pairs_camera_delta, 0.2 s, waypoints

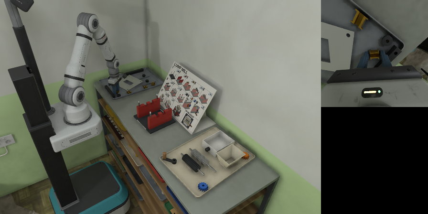R -321 -116 1826, 0 80 60, -33 56 -76, 36. Base. Camera 1018, 0 -80 -60

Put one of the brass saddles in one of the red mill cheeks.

position x=+0 y=-1 z=+0 grip=-36 | base forward=+0 left=+0 turn_left=+0.0
